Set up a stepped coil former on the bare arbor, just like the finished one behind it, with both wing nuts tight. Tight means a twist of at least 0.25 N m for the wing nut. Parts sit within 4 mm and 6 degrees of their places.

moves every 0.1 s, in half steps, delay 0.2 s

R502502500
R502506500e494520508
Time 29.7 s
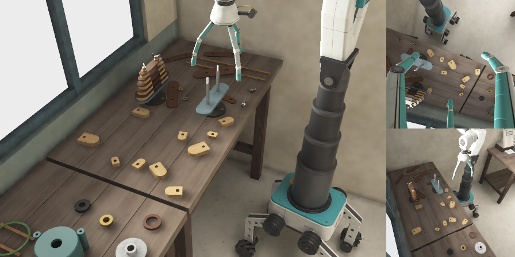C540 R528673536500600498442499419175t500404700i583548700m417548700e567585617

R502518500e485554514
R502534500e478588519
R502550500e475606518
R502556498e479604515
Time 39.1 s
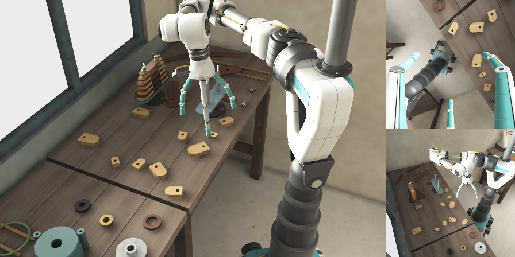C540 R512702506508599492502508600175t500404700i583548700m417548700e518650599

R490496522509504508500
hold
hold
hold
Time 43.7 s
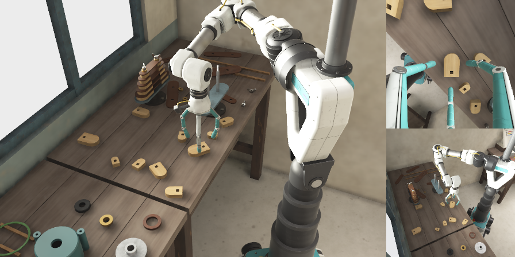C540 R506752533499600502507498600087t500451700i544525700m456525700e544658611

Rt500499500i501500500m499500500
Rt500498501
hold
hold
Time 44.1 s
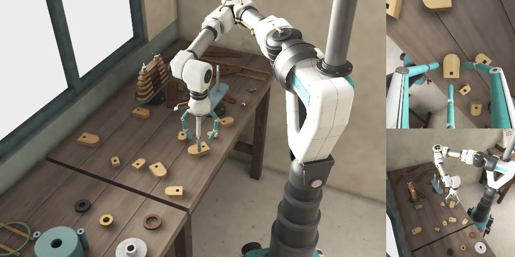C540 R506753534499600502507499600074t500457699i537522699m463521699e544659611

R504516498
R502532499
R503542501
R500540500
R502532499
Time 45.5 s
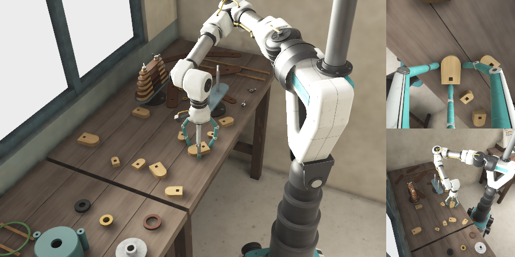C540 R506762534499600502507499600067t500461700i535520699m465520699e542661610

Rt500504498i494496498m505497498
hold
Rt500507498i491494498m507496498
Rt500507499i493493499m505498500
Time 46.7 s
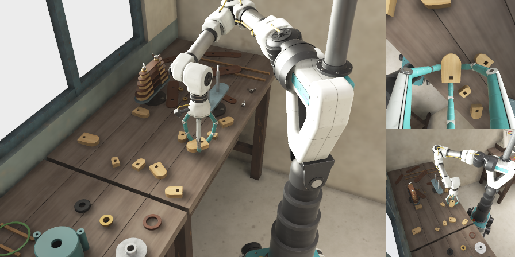C540 R506755534499600502507499600053t500467699i530518700m473516699e544659611

hold
hold
R503492505500498500500
R508480516500492500500
R518452545500478500500
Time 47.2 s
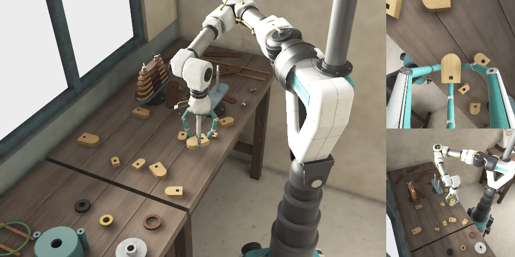C540 R506752534499600502507499600053t500467699i530517699m473516699e545658611

R528424575500464500500e635460525
R539400606500450500500e681456520
R548390624500440500500e706464505
R549388625500436500500m502498499e698474489
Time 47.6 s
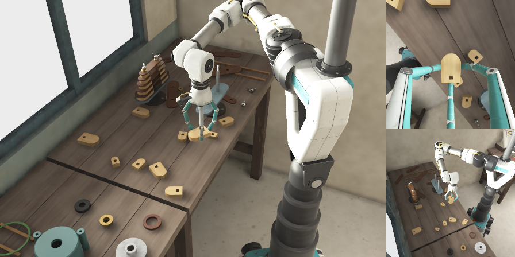C540 R508745541499600501495499600053t500467699i530517699m473516699e557654614

R547390617500438500500
R539394592500450500500
R529404564500464500500
R520428535502480499500
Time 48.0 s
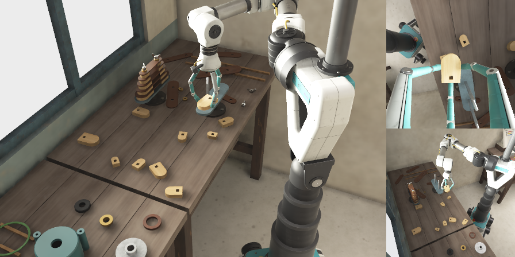C540 R516725564497600500459499591053t500467699i530517699m473516699e591648614

R509454513
R504478503
hold
R501500497
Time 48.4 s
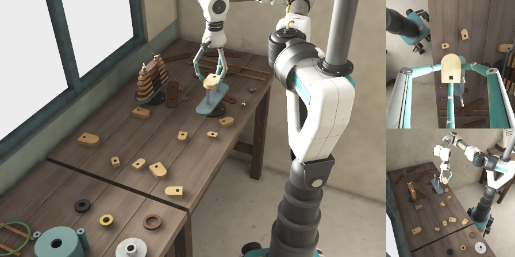C540 R520710572497600499445499583053t500467699i530517699m473516699e601647611

hold
hold
hold
hold
hold
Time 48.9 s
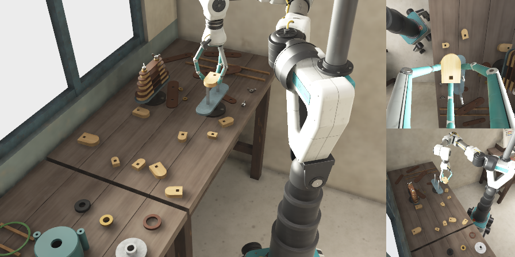C540 R520709572498600500445499583053t500467699i530517699m473516699e601647611

hold
R499502498e500510500
Re500510500
hold
R499500498
hold
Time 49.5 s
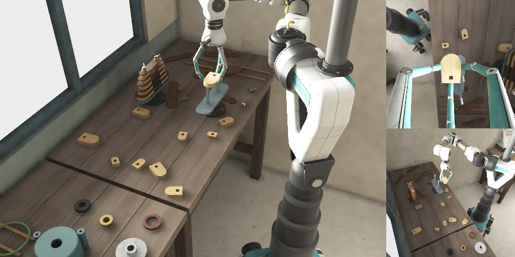C540 R520710573498600500445499583053t500467699i530517699m473516699e601648612

hold
R498502501
R495506509
R487512524
R481516538499500503500m502499500
R477518547
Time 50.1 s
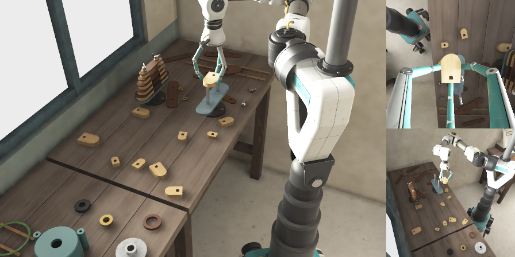C540 R519710574498600500445499583053t500467699i530517699m473516699e600648612

R477518549
R483516537
R489512523
R495506509
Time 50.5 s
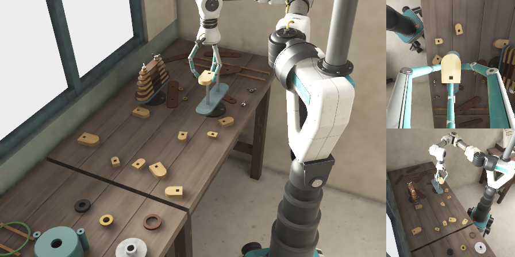C540 R515713582497600499445499583053t500467699i530518699m473516699e601648611

R499502503
hold
hold
hold
hold
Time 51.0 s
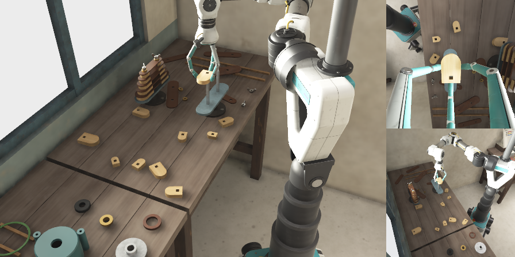C540 R514714585497600499445499583053t500467699i530518699m473516699e601648612

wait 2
R504504498
R504508498
R504514498499500498500
R501518497
R501520497
R501524497e504506500
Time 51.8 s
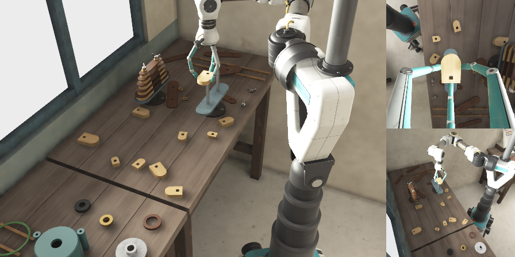C540 R514715585497600499445499583053t500467699i530518699m473516699e601647611

R503528496e502508499
R501530497
R501534497
R501546497
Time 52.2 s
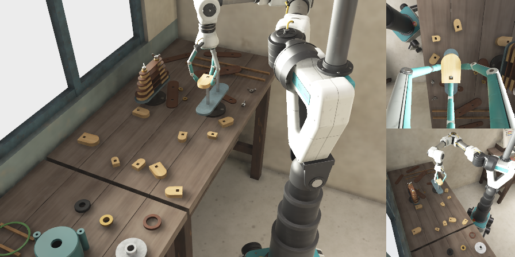C540 R514719585497600499445499583053t500467699i530518699m473516699e601648611

R500562496
R500574496e495506503
R500580496e493508504
R503580496501500502500e495506503
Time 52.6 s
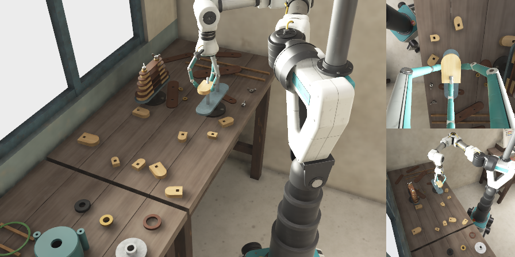C540 R514727584497600499445499583053t500467699i530518699m473516699e600648612

R504576496e495504503
R504560498e492504502
R504542498
R502522499
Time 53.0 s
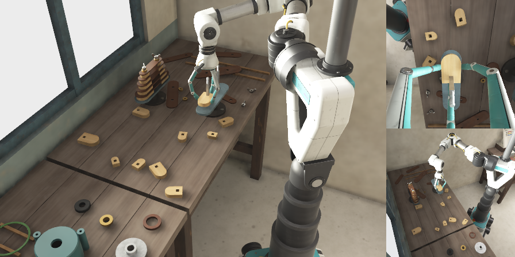C540 R514741584497600499445499583053t500468699i530518699m473516699e599649612

R502510499t500504500i495494499
R501504497t500501500i498498500m501500500
Rt500499500i501500500m499500500
Rt500499500i501501500m499501500
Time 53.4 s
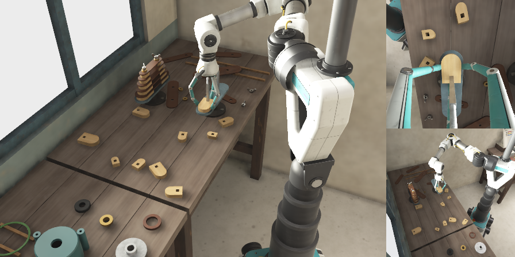C540 R515747584497600499445499583053t500468699i530518699m473516699e597649612

Rt500498500i502501500m498501500
Rt500498500i502501500m497502500
Rt500494500i504502500m493504500
Rt500494500m492504500
Ri502500500
Rm498501501
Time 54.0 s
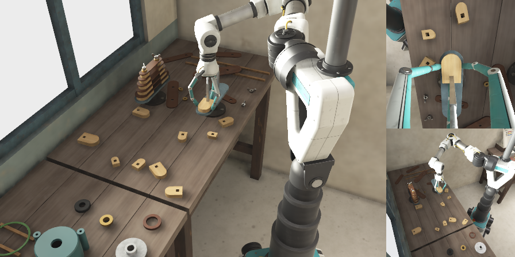C540 R515747584497600499445499583062t500464699i534520700m469519699e597649612

hold
Rm501499500
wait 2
R501492497
R501478497
R501448497
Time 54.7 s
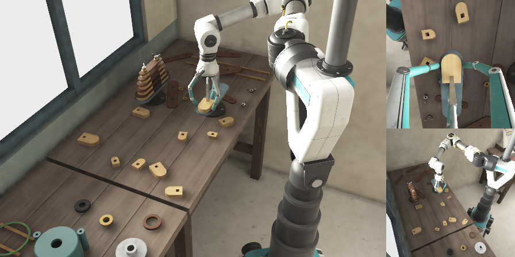C540 R515747584497600499445499583069t500459699i536520700m465520699e597649613

R501420497e517498494
R501398497e517500494
R498390496500502500500e512502496
R488388493499508498500e493498504
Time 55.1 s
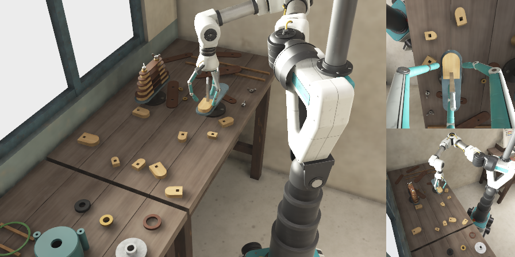C540 R515739584497600499445499583069t500459699i536520700m465520699e599649612

R469394486499518498500e463498511
R433420477499540498500e417500521
R399448472501560497500e376500525
R371476465501576497500e346508523
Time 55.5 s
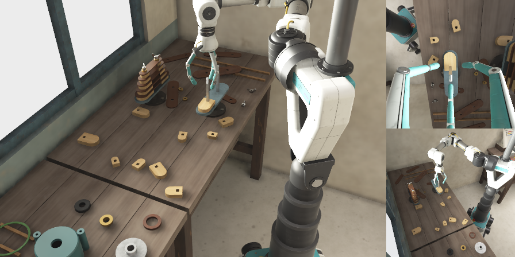C540 R512719583497600499449499586069t500459699i536520700m465520699e599648612

R359490463501584497500t500497500i501501500m498501500
R355496460500588500500
R356498457500590500500t500498500
R359498458501592502500
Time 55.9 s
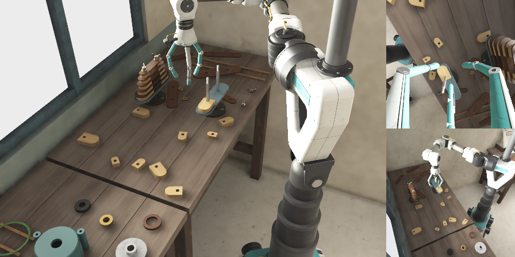C540 R491712578498600500489500599070t500459699i536520700m464520699e573650616

R359498458503592501500
R362500459503590501500
R362504459501590502500e367516448
R357520459501590502500e374512440
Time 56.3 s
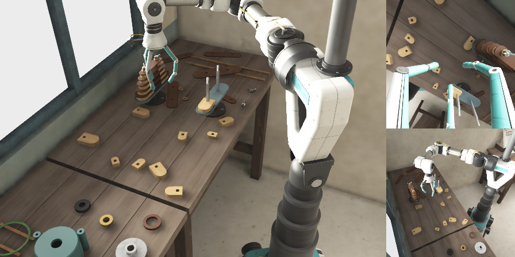C540 R465712572500600501544499590072t500457699i537521700m463521699e545653611

R355540460503590501500
R354570458503590501500
R355596460503590501500
R355614460504590503500
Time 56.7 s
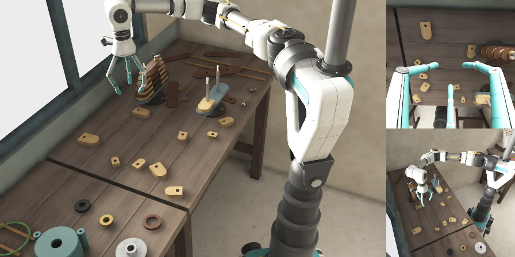C540 R439714565501600501585498553072t500457699i537521700m463521699e520656600

R359620458504590503500
R372618463502582504500
R392610471503570505500
R427582483503550505500
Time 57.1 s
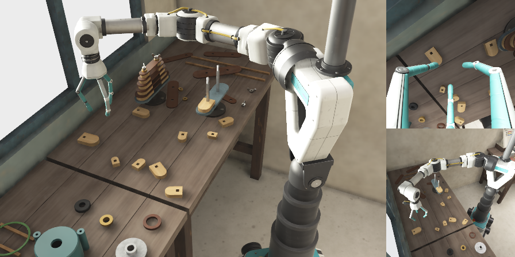C540 R413733557504600500600496499072t500457699i537521700m463521699e499663580

R457554490504530504500
R481524498502514504500
R496510500502506504500
hold
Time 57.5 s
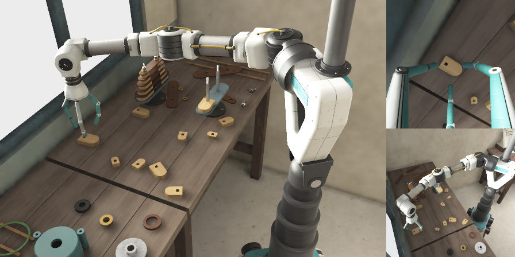C540 R398749553503600500594497465072t500457699i537521700m463521699e487668560

R504500500
hold
hold
hold
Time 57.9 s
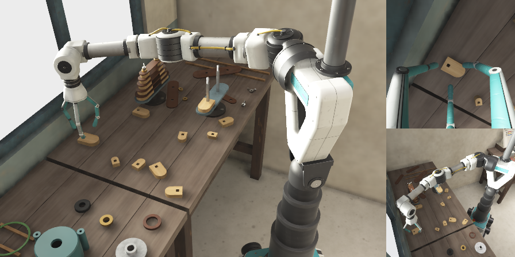C540 R396750553502600500593498462072t500457699i537521700m463521699e486668559

hold
hold
R506498499
R509496500
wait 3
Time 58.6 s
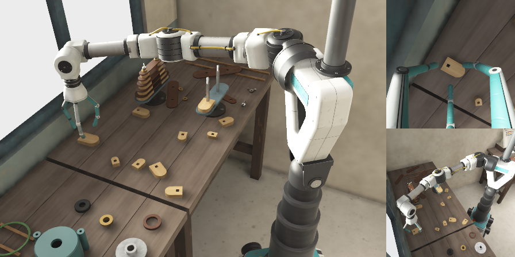C540 R397750553502600501593498462072t500457699i537521700m463521699e487668560

R505522497
R508542498
R509556500
R508554498
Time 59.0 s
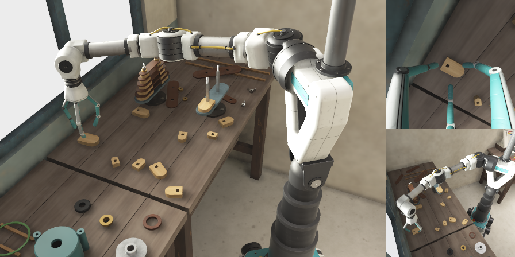C540 R397750553502600500593498462072t500457699i537521700m463521699e487669560

R506542499
R505532497
R504516498
R504508498
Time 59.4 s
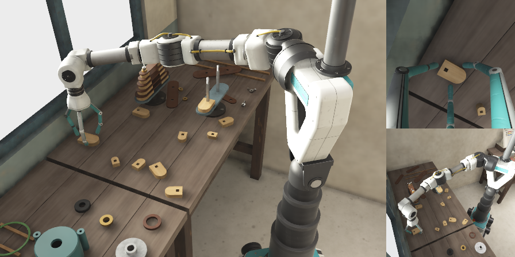C540 R398760553502600500593498463072t500457699i537521700m463521699e487673559

hold
Rt500503500i497498500m502499500
Rt500508500i493496500m507496500
Rt500512500i489494500m510494500
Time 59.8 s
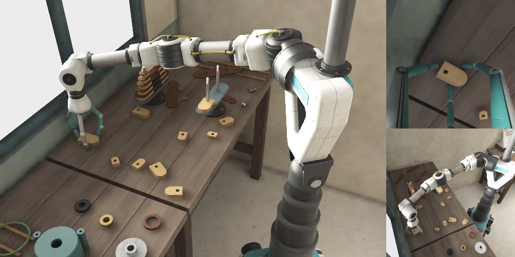C540 R398762553502600500593498462072t500457699i537521700m463521699e487674558

Rt500512500i490494500m510494500
Rt500502500i497498499m503499500
Rt500501499i493497498m507497498
Ri492497498m508497498
